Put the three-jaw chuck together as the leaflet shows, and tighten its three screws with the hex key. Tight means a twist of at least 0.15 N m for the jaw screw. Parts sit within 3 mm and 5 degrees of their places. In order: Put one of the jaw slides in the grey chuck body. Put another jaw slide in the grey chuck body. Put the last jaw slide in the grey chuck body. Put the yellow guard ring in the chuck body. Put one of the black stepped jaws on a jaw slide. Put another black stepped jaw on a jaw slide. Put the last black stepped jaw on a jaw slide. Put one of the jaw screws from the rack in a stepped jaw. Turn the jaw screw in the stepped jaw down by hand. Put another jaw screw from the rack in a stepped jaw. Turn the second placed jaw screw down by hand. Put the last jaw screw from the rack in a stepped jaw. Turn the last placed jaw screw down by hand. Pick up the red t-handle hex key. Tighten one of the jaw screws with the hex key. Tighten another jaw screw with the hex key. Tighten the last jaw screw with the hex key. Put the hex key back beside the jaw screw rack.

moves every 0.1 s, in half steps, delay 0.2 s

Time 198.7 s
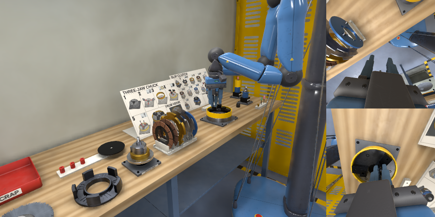C519 R575609560500600500417500556012e654547567 L560582493499600500600501495038e631547465

R500500500500618500500
R500500500500618500500
R500500500500616500500
R498500500500616500500
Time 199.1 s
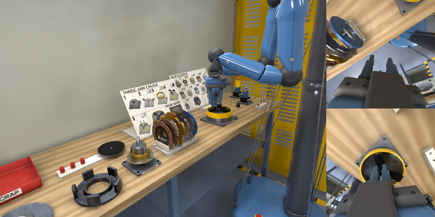C519 R575609559500600500493500600012e654547567 L560582492499600500600501495038e631547465

R498500500500618500500
R500500500500618500500
R500500500500616500500
R500500502500616500500
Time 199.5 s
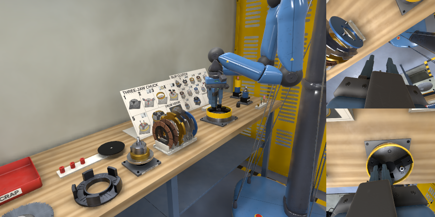C519 R575609559500600500574500568012e654547567 L560582493499600500600501495038e631547465

R500500502500616500500
R500500500500618500500
R500500500500618500500
R500500502500616500500
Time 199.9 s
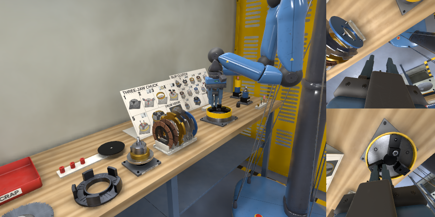C519 R575609559500600500599500485012e654547567 L560582492499600500600501495038e631547465

R502500502500616500500
R502500502500608500500
R502500500500568500500
hold
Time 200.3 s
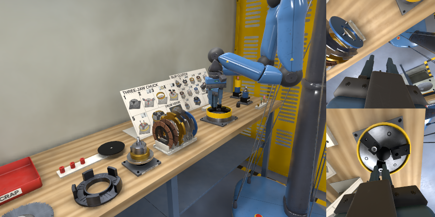C519 R575609559500600500551500414012e654547567 L560582492499600500600501495038e631547465

hold
hold
R502500500500492498515
R502500502500480498507
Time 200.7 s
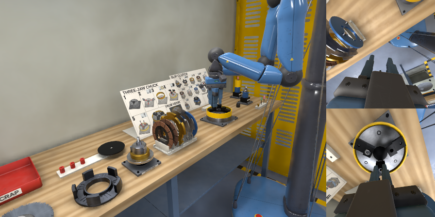C519 R575609559500600500533500406012e655547567 L560582493499600500600501495038e631547465

R502500502500452500500
R502502500500424500500
R500500500500402500500
R498500500500388500500
